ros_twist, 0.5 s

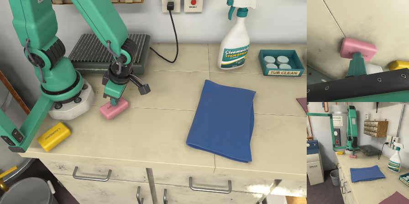R 179 -27 924, -34 5 -94, -14 -99 0, 0. Camera 409 -509 1465, -14 66 -74, 99 13 -7

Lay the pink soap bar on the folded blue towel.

twist: {linear: {x: 0.000, y: 0.000, z: -0.002}, angular: {x: 0.00, y: 0.00, z: -0.02}}
gripper: {position: 0.000}
